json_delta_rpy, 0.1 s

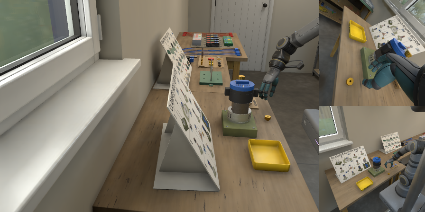R 328 -79 111, 0 0 -100, 67 74 0, 33, tips 12 17 104, 18 62 105, 3 62 105. Base. Camera 573 1120 575, 16 -90 -40, -99 -17 -1

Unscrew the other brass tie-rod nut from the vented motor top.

{"arm": {"position": {"x": 13.1, "y": -0.7, "z": 19.8}, "rotation": {"roll": -0.2, "pitch": 0.0, "yaw": -3.8}, "grip": 0.41}}
